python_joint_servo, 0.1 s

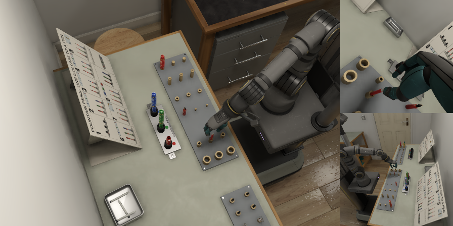R joints -26 -18 -8 125 -21 38 31, 415 91 965, 0 0 -100, 100 0 0, 14, tips 13 21 104, 13 58 105, 5 37 62. Torso joints 434. Base. Camera 776 476 2148, -19 -39 -90, -92 38 3
arm.servo_j([-0.461, -0.309, -0.136, 2.188, -0.374, 0.666, 0.546])
arm.gripper.move(0.014)
arm.move_thumb(0.013, 0.021, 0.104)
arm.move_index(0.013, 0.058, 0.105)
arm.move_middle(0.005, 0.037, 0.062)
torso.move(0.434)
base.move(0.000, 0.000, 0.000)

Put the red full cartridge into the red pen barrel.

arm.servo_j([-0.451, -0.317, -0.134, 2.239, -0.386, 0.629, 0.560])
arm.move_thumb(0.013, 0.020, 0.105)
arm.move_middle(0.005, 0.036, 0.062)
